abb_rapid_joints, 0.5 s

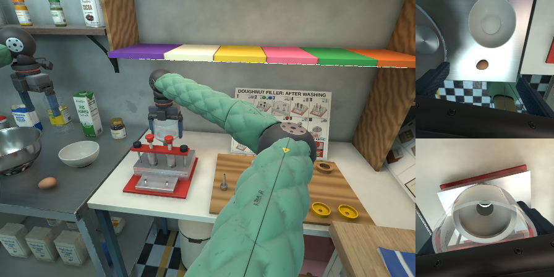R joints 91 13 -85 76 89 -95 52, 873 108 144, 0 0 -100, 19 -98 0, 100. L joints 96 71 -77 111 -82 107 -139, 674 459 270, 0 0 -100, 0 -100 0, 110. Torso joints 615. Base. Camera 202 -290 551, 83 28 -49, 32 -95 1
T_ROB_R: MoveAbsJ [90.6,12.7,-84.6,76.2,88.8,-95.1,52.4], vmax, fine, tool0;
T_ROB_R: g_MoveTo 99.8;
T_ROB_L: MoveAbsJ [96.0,70.7,-76.6,110.7,-81.6,106.9,-138.5], vmax, fine, tool0;
T_ROB_L: g_MoveTo 110.0;
Set_torso [614.8];
Set_base [0.0,0.0,0.0];

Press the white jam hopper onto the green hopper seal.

T_ROB_R: MoveAbsJ [90.1,12.8,-84.7,76.4,88.4,-94.7,52.4], vmax, fine, tool0;
T_ROB_R: g_MoveTo 90.0;
T_ROB_L: MoveAbsJ [96.0,70.7,-76.6,110.7,-81.6,106.9,-138.6], vmax, fine, tool0;
